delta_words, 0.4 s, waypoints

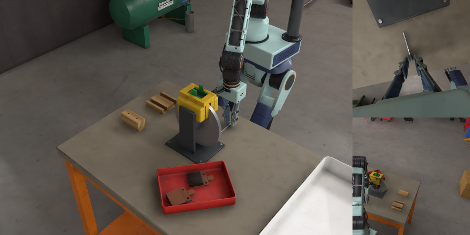R 193 1006 1219, 4 100 4, -74 0 67, 21. Camera 1839, -1 63 78, 100 2 0

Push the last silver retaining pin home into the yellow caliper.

R down 10 tipleft 1
